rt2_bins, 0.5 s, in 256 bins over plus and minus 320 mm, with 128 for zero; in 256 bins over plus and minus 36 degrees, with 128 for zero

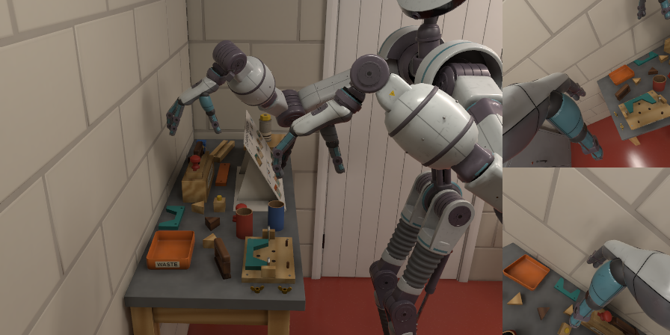R 794 66 342, 0 0 -100, 100 0 0, 119, tips 21 -13 152, 30 130 154, 6 130 155. L 501 500 385, 0 0 -100, -100 0 0, 119, tips 21 14 152, 30 -130 154, 6 -130 154. Base. Camera 692 1511 815, -5 -92 -39, -100 6 0

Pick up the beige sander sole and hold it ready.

0 125 109 125 134 128 123 24 128 131 128 128 125 128 128 124 128 128 128 128 128 128 128 0 128 128 128 128 128 128 128 128 128 128 128 128
